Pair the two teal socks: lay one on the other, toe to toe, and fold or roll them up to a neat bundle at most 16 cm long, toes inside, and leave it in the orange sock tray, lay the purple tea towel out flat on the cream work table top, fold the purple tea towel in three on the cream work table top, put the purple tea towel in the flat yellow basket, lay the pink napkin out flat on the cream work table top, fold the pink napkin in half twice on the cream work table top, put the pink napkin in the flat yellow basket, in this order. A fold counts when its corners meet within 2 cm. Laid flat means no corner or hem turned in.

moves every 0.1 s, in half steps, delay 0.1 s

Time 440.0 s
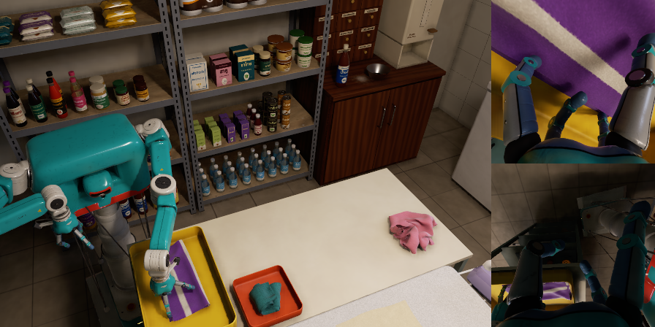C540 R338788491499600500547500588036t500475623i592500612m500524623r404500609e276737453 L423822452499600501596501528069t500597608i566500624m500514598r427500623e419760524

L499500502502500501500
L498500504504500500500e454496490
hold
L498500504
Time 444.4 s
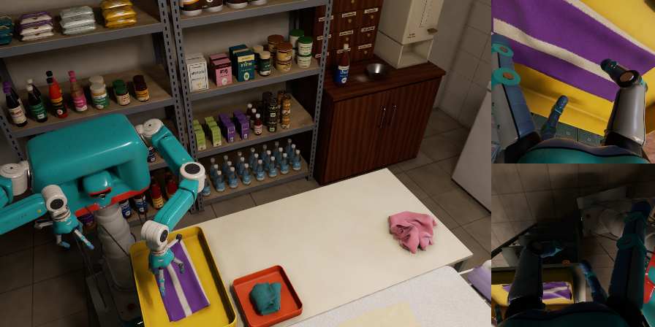C540 R338788491499600500547500588036t500475623i592500612m500524623r404500609e276737453 L422804469500600500600500503064t500557623i596500609m500479623r405500609e449754537

L490478575502534501500t500485500e549506543
L488480578500534500500t500486500
L487482580500534500500t500489500
L484488581502532501500t500488500
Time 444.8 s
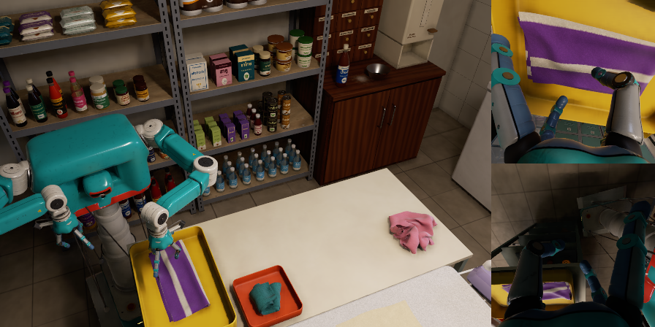C540 R338788491499600500547500588036t500475623i592500612m500524623r404500609e276737453 L420800486500600499597500477048t500540623i596500609m500479623r405500609e459755547

L482490577502528501500t500488500
L485492561502522501500t500487500
L489494543502516501500t500495500m500501500
L494496522t500493497i499500501m500511495r501500500
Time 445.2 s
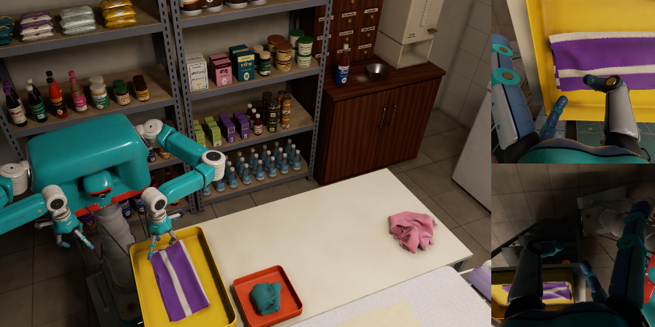C540 R338788491499600500547500588036t500475623i592500612m500524623r404500609e276737453 L417799499500600500592500461034t500526623i596500609m500479623r405500609e464755553

L498496508500502500500t500496500i501500500m500499500r499500499
Lt500494498i499500501m500506497r500500499
Lt500488495i496500503m500514493r501500501
Lt500499500i501500500m500499501r498500498 B499500500
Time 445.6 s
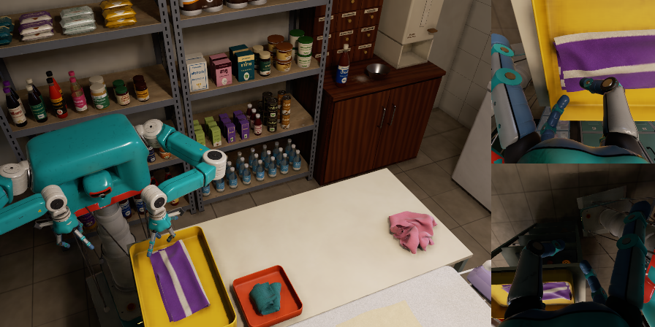C540 R338788491499600500547500588036t500475623i592500612m500524623r404500609e276737453 L417799500500600500592500460023t500521622i595500609m500484621r407500611e465755554

Lt500503503m500491504 B490500500
B476500500
Lr497500497 B464500500
B460500500
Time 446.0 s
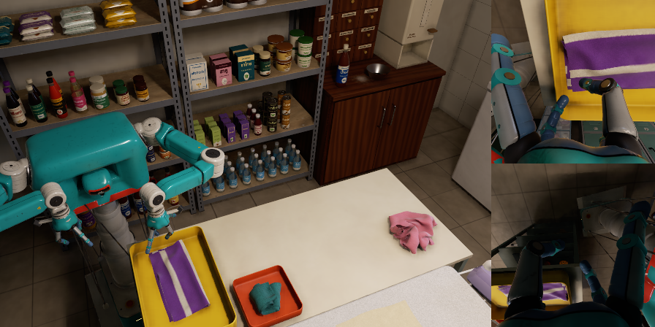C540 R333788499499600500547500588036t500475623i592500612m500524623r404500609e271737462 L412799509500600500592501460028t500521623i596500608m500479623r407500611e460755562

B467500500
B481500500
hold
hold
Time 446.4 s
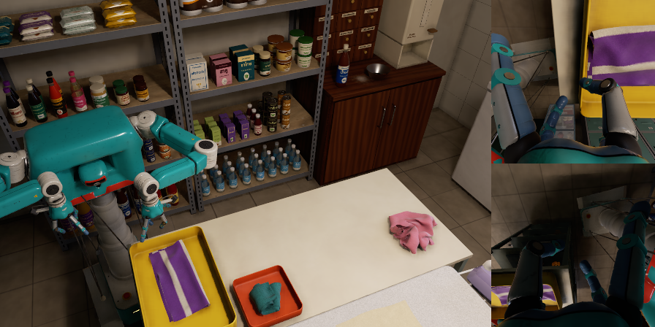C540 R329788507499600500547500588036t500475623i592500612m500524623r404500609e267737469 L408799516500600500592500460029t500522624i596500608m500478623r407500612e456755570

hold
hold
hold
hold
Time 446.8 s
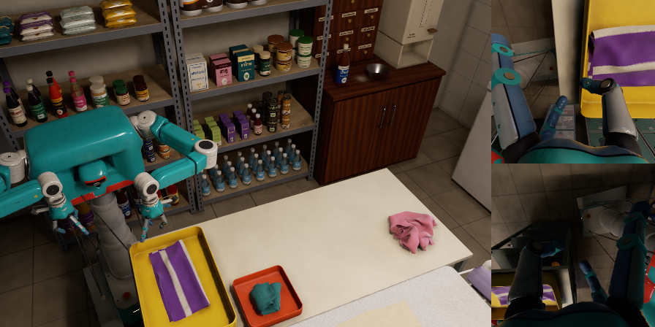C540 R328788507499600500547500588036t500475623i592500612m500524623r404500609e267737470 L407799517500600500592500460029t500522624i596500608m500478623r407500612e456755570

L511490481500502500500
L523480460
L532472440500504500500
L540470428500506500500
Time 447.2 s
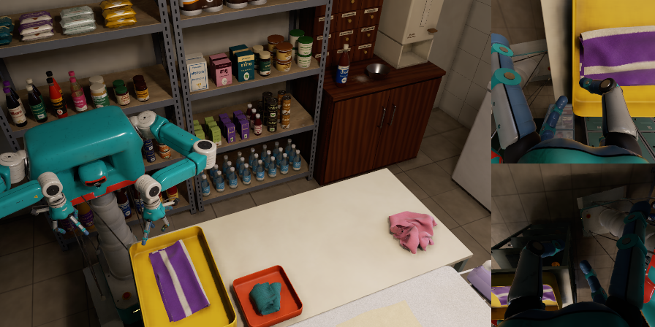C540 R329788507499600500547500588036t500475623i592500612m500524623r404500609e267737470 L412796508499600501591501458029t500522624i596500608m500478623r407500612e453753567

L543468423500506500500
L541468422498506499500
L541466422498506499500
L542466425498504499500
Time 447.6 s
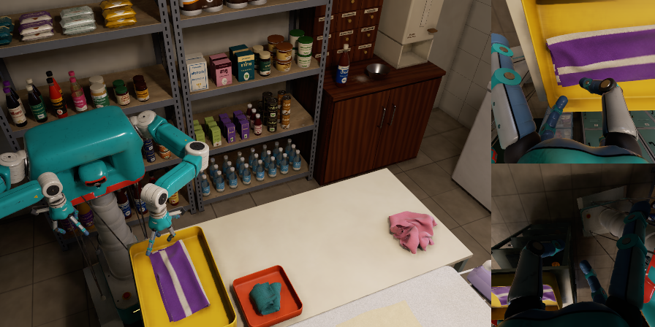C540 R329788507499600500547500588036t500475623i592500612m500524623r404500609e267737470 L421790491499600501589501454029t500522624i596500608m500478623r407500612e446748558

L534470441498504499500
L523476460
R499498502 L511486481
hold
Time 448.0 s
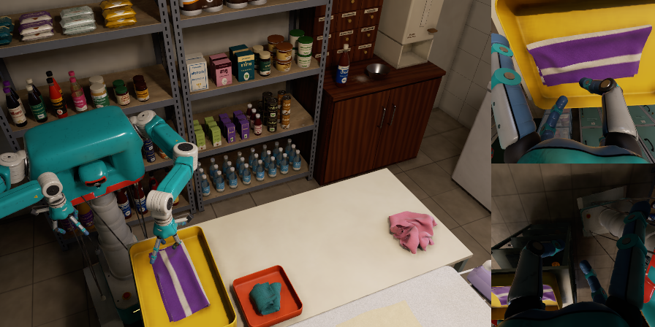C540 R329788507499600500547500588036t500475623i592500612m500524623r404500609e267737470 L427786481499600501588501453029t500522624i596500608m500478623r407500612e439744552

hold
hold
hold
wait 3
B499500502
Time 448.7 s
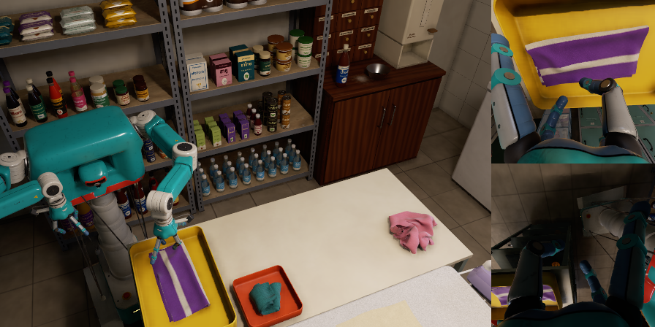C540 R329788507499600500547500588036t500475623i592500612m500524623r404500609e267737470 L427786481499600500588501453029t500522624i596500608m500478623r407500612e438744552

B499500506
B500500514
B500500522
B500501530
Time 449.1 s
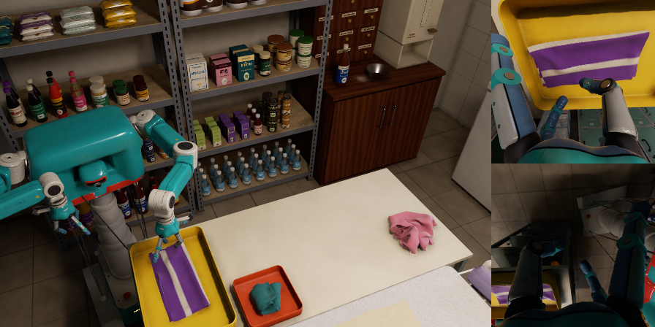C540 R331788507499600500544500590036t500475623i592500612m500524623r404500609e271737467 L430786485499600500590501456029t500522624i596500608m500478623r407500612e439744556

L500496504 B500502536
B500503541
R502498501 B500505547
B500507552
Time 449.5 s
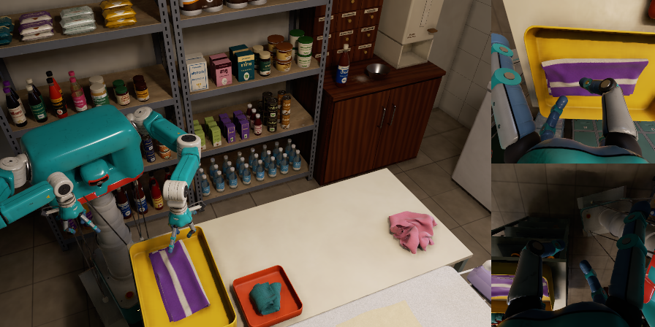C540 R339788507499600500535500594036t500475623i592500612m500524623r404500609e280737463 L439785496499600500594501465029t500522624i596500608m500478623r407500612e441744565

B500508557
L500496503 B500510561
B501513566
B502515572
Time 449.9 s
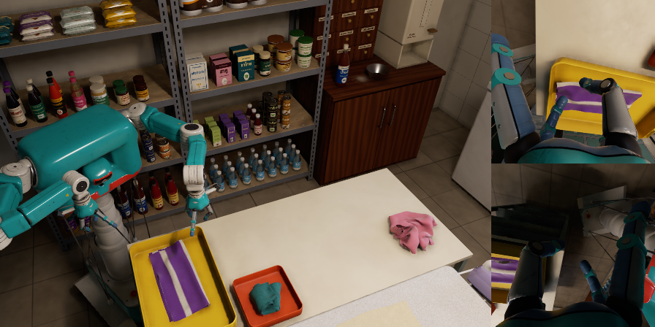C540 R352788510499600500518500598036t500475623i592500612m500524623r404500609e302737456 L453785516499600500598501482029t500522624i596500608m500478623r407500612e442744584

R501498501 L501498501 B502517575
B503520575
B503523575
B503525574
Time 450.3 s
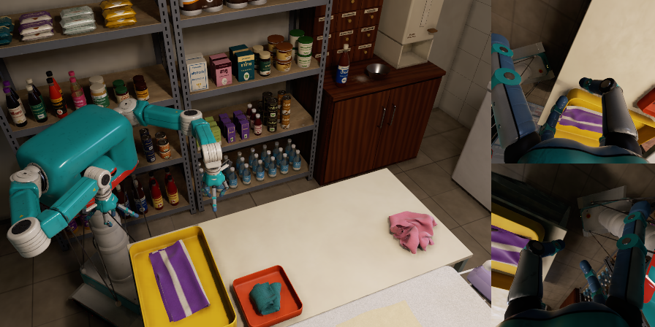C540 R372788517499600500491500600036t500475623i592500612m500524623r404500609e341737452 L467785551499600500600501510029t500522624i596500608m500478623r407500612e438744616

R500496500 B503528574
B503531573
B502534570
B502537566
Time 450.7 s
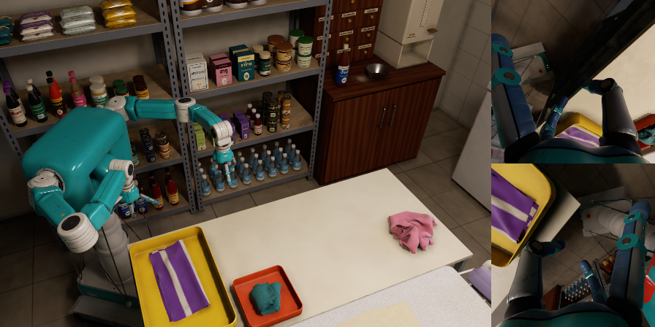C540 R389788529499600500465500594036t500475623i592500612m500524623r404500609e377737458 L473786586499600500594501535029t500522624i596500608m500478623r407500612e427744641

B502541562
B501544559
R498498502 B501546555
B501550550
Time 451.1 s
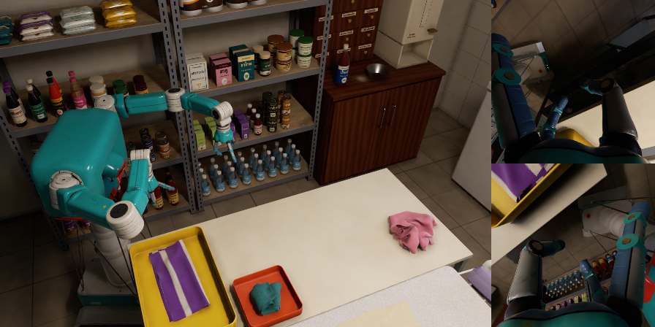C540 R402788541499600499446500584036t500475623i592500612m500524623r404500609e401737467 L471786615499600499584501554029t500522624i596500608m500478623r407500612e416744657

B500553546
B500555542
B500558537
B499560531
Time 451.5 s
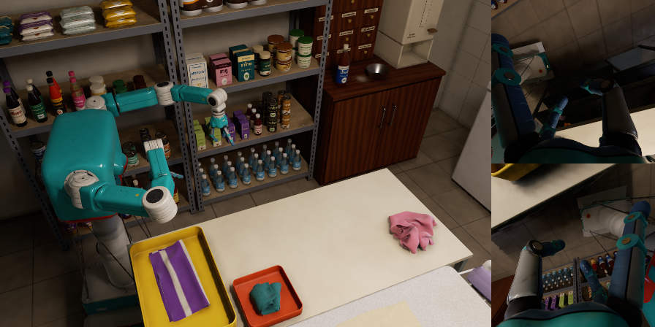C540 R412788557500600499429500570036t500475623i592500612m500524623r404500609e431737487 L464785644500600499570501571029t500522624i596500608m500478623r407500612e399744674

B498562526
B498564519
B498566513
B497568507
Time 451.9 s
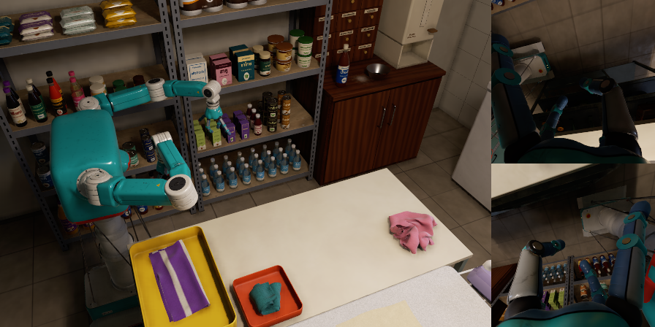C540 R416788566500600499421500561036t500475623i592500612m500524623r404500609e442737497 L458786658500600499561501579029t500522624i596500608m500478623r407500612e391744680

B497569501
L498494493 B496569506
B495568515
hold
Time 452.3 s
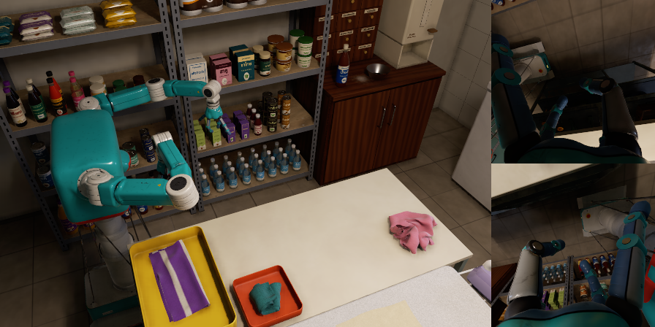C540 R416788565500600499422500562036t500475623i592500612m500524623r404500609e443737498 L458785657500600499562501578029t500522624i596500608m500478623r407500612e391744680

hold
hold
hold
hold
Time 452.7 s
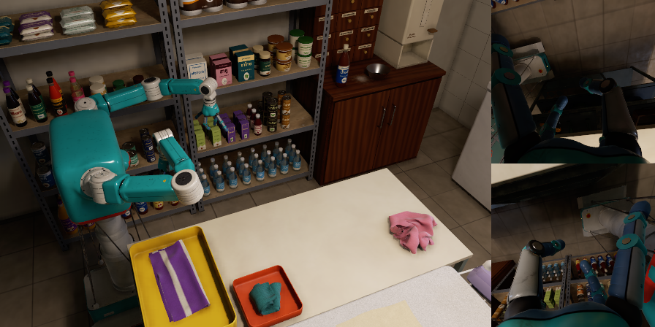C540 R417788568499600499419500559036t500475623i592500612m500524623r404500609e446737502 L456786662500600499559501581029t500522624i596500608m500478623r407500612e387744682

hold
hold
L498500508500500500500
hold
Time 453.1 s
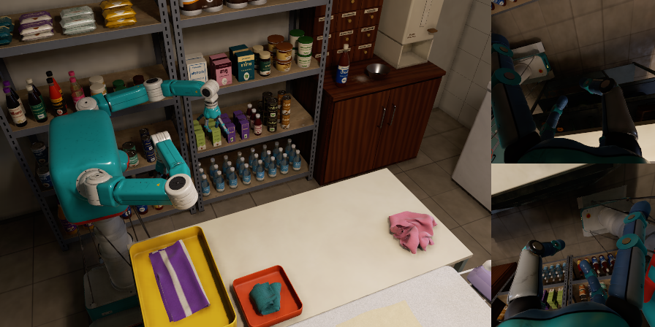C540 R416788569500600499418500558036t500475623i592500612m500524623r404500609e446737503 L453785663500600500558500582029t500522624i596500608m500478623r407500612e385744683

B500500500
B499501489
B504500496
B512501491
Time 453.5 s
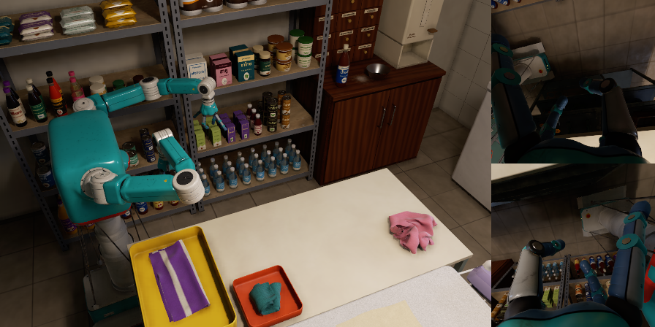C540 R416788570500600499418500557036t500475623i592500612m500524623r404500609e447737505 L452785664500600500557500582029t500522624i596500608m500478623r407500612e383744683

B517500491
L502498501 B522500491
B528500491
B533500491
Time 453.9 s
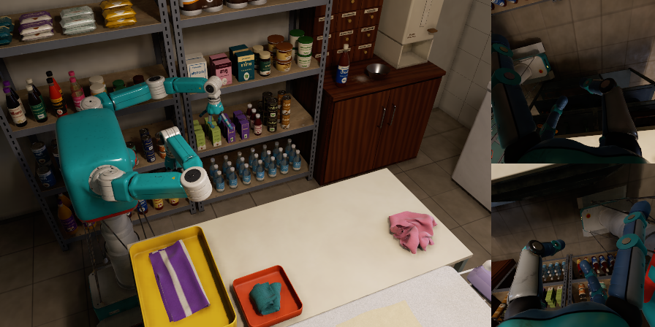C540 R424788573500600499418500557036t500475623i592500612m500524623r404500609e453737507 L460785668500600500557500582029t500522624i596500608m500478623r407500612e390744686

B538499491
B543499490
B548499490
B552498490
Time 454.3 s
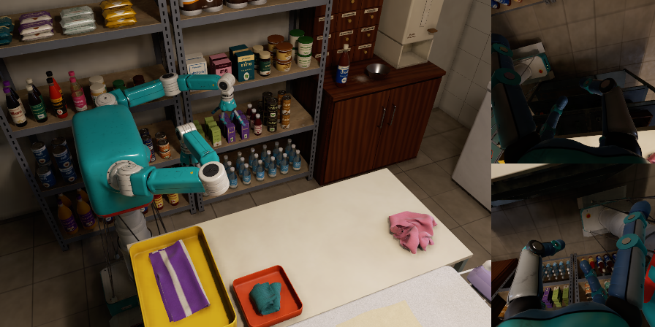C540 R440788580500600499418500557036t500475623i592500612m500524623r404500609e468737513 L477786674500600500557501582029t500522624i596500608m500478623r407500612e405744692

B556498490
B560497493
B563497495
B566497498
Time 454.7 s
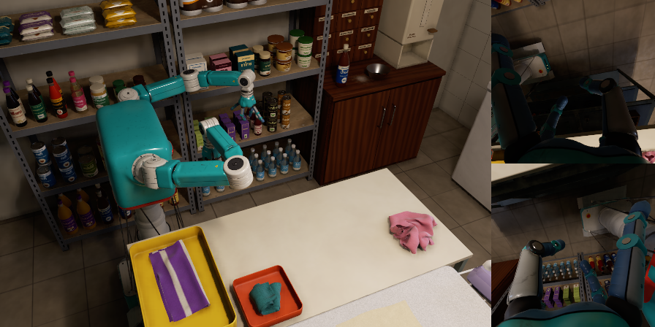C540 R463788588500600499419500559036t500475623i592500612m500524623r404500609e489737521 L501786682500600500559501581029t500522624i596500608m500478623r407500612e429744701

B569497500
B571497501
B572497503
R498498499 B573498505
